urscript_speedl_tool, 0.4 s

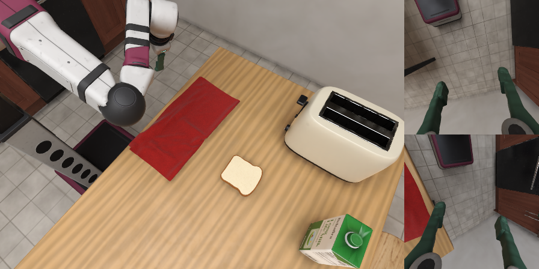R -168 545 578, -35 86 37, -40 -49 77, 100. L -439 543 1057, 0 100 0, -82 0 58, 100. Camera 730, -1 89 45, 100 1 0

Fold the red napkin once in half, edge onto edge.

halt
